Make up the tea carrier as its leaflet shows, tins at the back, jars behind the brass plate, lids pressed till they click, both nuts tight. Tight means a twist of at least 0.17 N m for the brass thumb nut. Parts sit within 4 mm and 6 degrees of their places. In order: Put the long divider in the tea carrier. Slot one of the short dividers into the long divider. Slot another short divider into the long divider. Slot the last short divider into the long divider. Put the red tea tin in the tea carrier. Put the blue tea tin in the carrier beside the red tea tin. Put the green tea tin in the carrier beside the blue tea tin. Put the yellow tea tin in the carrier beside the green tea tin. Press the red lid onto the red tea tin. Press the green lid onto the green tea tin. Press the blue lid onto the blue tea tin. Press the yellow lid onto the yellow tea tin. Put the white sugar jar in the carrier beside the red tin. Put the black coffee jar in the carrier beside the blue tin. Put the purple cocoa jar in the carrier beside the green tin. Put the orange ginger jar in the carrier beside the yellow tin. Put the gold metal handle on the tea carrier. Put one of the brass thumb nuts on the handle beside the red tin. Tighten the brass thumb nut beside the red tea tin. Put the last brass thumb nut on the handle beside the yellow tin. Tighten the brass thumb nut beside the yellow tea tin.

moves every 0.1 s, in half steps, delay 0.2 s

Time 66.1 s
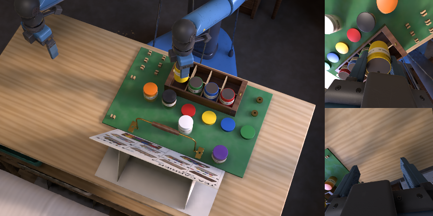C565 R396849471500600500424500564094e443808532 L515868460500600499473501596049e566825518

L500520500
L501504502
hold
hold
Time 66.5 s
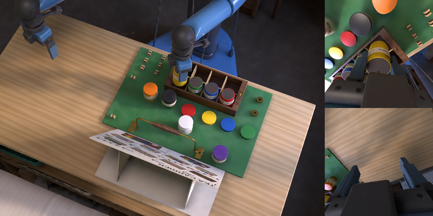C565 R396849471500600500424500564094e443808532 L514875461500600499474500597049e568826520

hold
hold
L499506498
L501516498
L501524498
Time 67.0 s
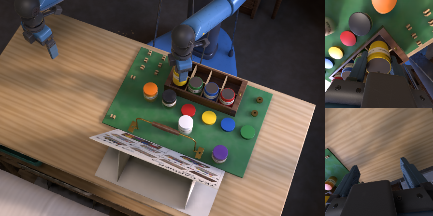C565 R396849471500600500424500564094e443808532 L514875461500600499474501597049e568826520

L500530500
L500538500
L501540502
L501534502
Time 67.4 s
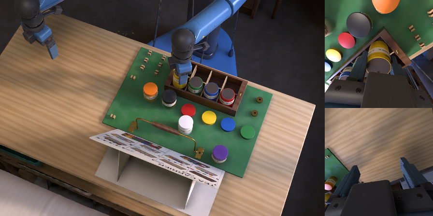C565 R396849471500600500424500564094e443808532 L514880460500600499474500597049e568826520

L500524500
L500512500
hold
hold
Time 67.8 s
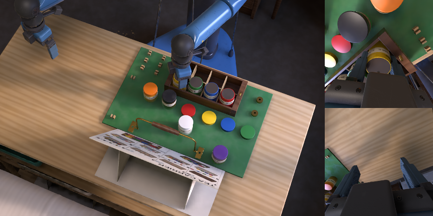C565 R396849471500600500424500564094e443808532 L514888461500600499474500597049e568826520

L500498500
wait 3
L500500500500500500514
L500500500500500500511
hold
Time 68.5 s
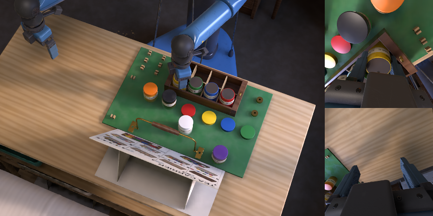C565 R396849471500600500424500564094e443808532 L514888460500600499474501597049e568826520

hold
hold
hold
L501492502
L501476502
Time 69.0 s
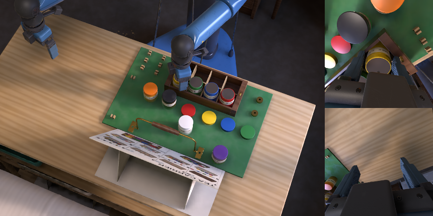C565 R396849471500600500424500564094e443808532 L514888460500600499474500597063e568826520

L502456499500500500505
L501436496
L505434486500496500500
L511452464502490499500
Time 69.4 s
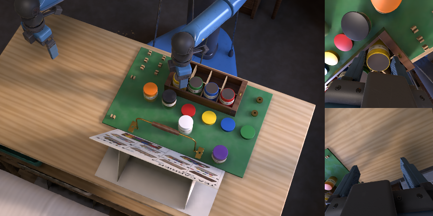C565 R396849471500600500424500564094e443808532 L514883460500600499474501597060e568826520

L517476441502482499500
L524498421501476498500
L528516413499474498500
L524534423500478500500
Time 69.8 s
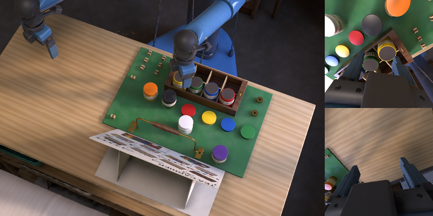C565 R396849471500600500424500564094e443808532 L516872453499600500466500594065e565825516

L518544445500484500500
L509542473
L502530493498498501500
L500514500
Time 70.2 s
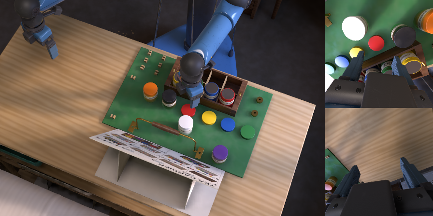C565 R396849471500600500424500564094e443808532 L522879436500600501451499587065e561823506

hold
hold
hold
L500514500
